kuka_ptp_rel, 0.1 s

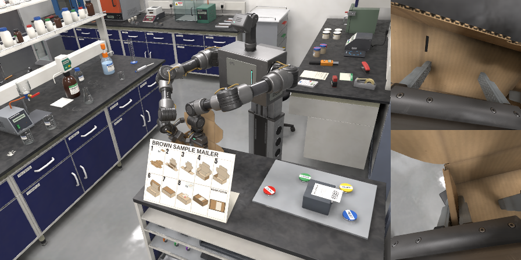R joints 93 6 -131 71 -68 47 -30, 465 -155 913, -57 1 -82, 1 100 1, 11. L joints 93 -5 -116 86 -64 4 3, 481 -11 905, 1 0 -100, 2 -100 0, 99. Torso joints 801. Base. Camera 1415 1117 1995, -53 -65 -54, -73 68 -9

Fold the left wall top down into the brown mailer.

R: GRIP(11.3)
L: GRIP(99.2)
